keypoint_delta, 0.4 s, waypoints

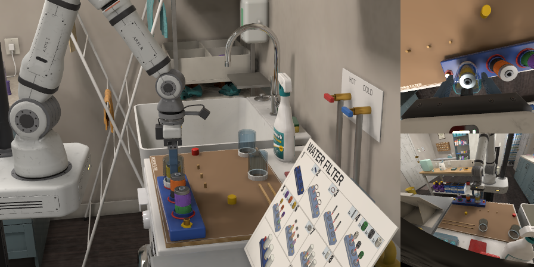R -89 603 1490, 0 100 0, 4 0 -100, 66. Base. Camera 708, -1 33 94, 100 3 0

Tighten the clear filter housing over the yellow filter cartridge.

R499499500471500444533500556 B500500500
